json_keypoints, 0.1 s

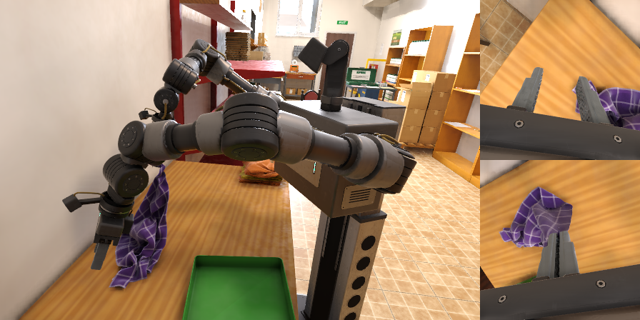R 565 -175 1063, 21 -4 -98, -60 -79 -10, 2. L 723 125 965, 36 -3 -93, -4 -100 2, 44. Base. Camera 624 725 1414, -34 -87 -36, -94 35 4
{"right": {"points": [539.8, -170.4, 1179.9, 571.9, -166.0, 1063.9, 558.6, -183.5, 1061.6]}, "left": {"points": [679.2, 129.1, 1077.2, 721.6, 93.0, 966.2, 723.9, 157.0, 964.7]}, "base": [0.0, 0.0, 0.000]}

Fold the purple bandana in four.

{"right": {"points": [538.8, -167.3, 1214.2, 569.3, -163.3, 1097.8, 557.3, -179.1, 1095.8]}, "left": {"points": [678.8, 129.4, 1077.3, 721.3, 93.3, 966.3, 723.6, 157.3, 964.8]}, "base": [0.1, 0.0, 0.000]}
